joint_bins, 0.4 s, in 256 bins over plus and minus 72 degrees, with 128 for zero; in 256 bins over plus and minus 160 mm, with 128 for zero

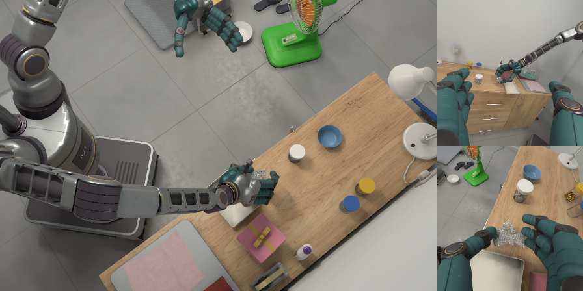R joints 1 58 -2 89 66 16 -44, 893 -12 105, 44 49 -75, 86 -46 20, 65, tips 0 -51 231, 37 43 233, 0 43 233, -37 54 235. L joints 54 39 5 96 59 86 -40, 634 407 352, 47 -88 -7, -83 -47 30, 202, tips 0 120 232, 37 -117 234, 0 -117 234, -37 -117 234. Torso joints 158. Camera 817 -450 1796, -6 31 -95, 99 14 -2

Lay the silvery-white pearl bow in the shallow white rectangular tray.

148 117 148 149 138 114 105 59 128 129 127 128 127 128 128 127 128 128 127 128 128 128 128 128 128 128 128 255 128 128 128 128 128 128 128 128 128 128 128 128 128
